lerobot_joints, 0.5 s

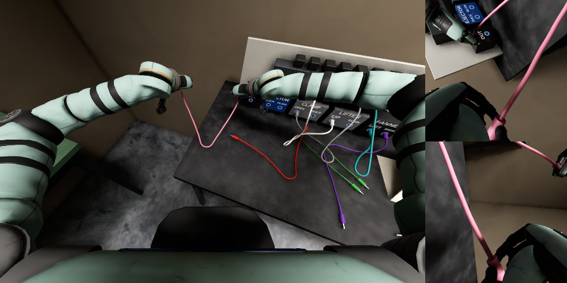R joints 86 54 -90 95 53 -33 10, 621 -118 126, 64 -20 -74, 27 96 -2, 2, tips 15 28 89, 16 48 91, 5 38 53. L joints 67 50 -55 111 52 -82 11, 586 129 203, 72 44 -54, -42 89 16, 3, tips 15 -27 90, 15 -48 92, 6 -37 53. Torso joints 275. Base. Head 0 52. Camera 116 0 539, 54 0 -84, 0 -100 0
{"right_j1.pos": 86.0, "right_j2.pos": 54.3, "right_j3.pos": -89.9, "right_j4.pos": 94.7, "right_j5.pos": 53.2, "right_j6.pos": -32.9, "right_j7.pos": 10.1, "right_grip.pos": 3, "right_thumb_x.pos": 15.4, "right_thumb_y.pos": 27.9, "right_thumb_z.pos": 89.4, "right_index_x.pos": 15.6, "right_index_y.pos": 48.0, "right_index_z.pos": 91.0, "right_middle_x.pos": 5.1, "right_middle_y.pos": 37.5, "right_middle_z.pos": 53.0, "left_j1.pos": 67.1, "left_j2.pos": 49.6, "left_j3.pos": -54.6, "left_j4.pos": 111.4, "left_j5.pos": 52.4, "left_j6.pos": -82.0, "left_j7.pos": 10.8, "left_grip.pos": 4, "left_thumb_x.pos": 15.0, "left_thumb_y.pos": -27.1, "left_thumb_z.pos": 89.9, "left_index_x.pos": 15.2, "left_index_y.pos": -48.4, "left_index_z.pos": 92.0, "left_middle_x.pos": 5.6, "left_middle_y.pos": -37.5, "left_middle_z.pos": 52.8, "t1.pos": 274.6, "forward.pos": 0.0, "left.pos": 0.0, "turn_left.pos": 0.0, "pan.pos": 0.1, "tilt.pos": 52.0}

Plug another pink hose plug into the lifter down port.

{"right_j1.pos": 91.1, "right_j2.pos": 66.7, "right_j3.pos": -91.1, "right_j4.pos": 106.7, "right_j5.pos": 56.1, "right_j6.pos": -33.0, "right_j7.pos": 4.3, "right_grip.pos": 0, "right_thumb_x.pos": 17.1, "right_thumb_y.pos": 42.5, "right_thumb_z.pos": 82.4, "right_index_x.pos": 18.4, "right_index_y.pos": 34.0, "right_index_z.pos": 82.1, "right_middle_x.pos": 5.1, "right_middle_y.pos": 37.6, "right_middle_z.pos": 52.9, "left_j1.pos": 73.7, "left_j2.pos": 44.3, "left_j3.pos": -55.0, "left_j4.pos": 113.6, "left_j5.pos": 57.5, "left_j6.pos": -91.5, "left_j7.pos": 13.9, "left_grip.pos": 0, "left_thumb_x.pos": 15.3, "left_thumb_y.pos": -33.5, "left_thumb_z.pos": 87.4, "left_index_x.pos": 16.2, "left_index_y.pos": -41.4, "left_index_z.pos": 88.0, "left_middle_x.pos": 5.5, "left_middle_y.pos": -37.4, "left_middle_z.pos": 52.9, "t1.pos": 274.6, "forward.pos": 0.1, "left.pos": 0.1, "turn_left.pos": 0.0, "pan.pos": 0.1, "tilt.pos": 52.0}
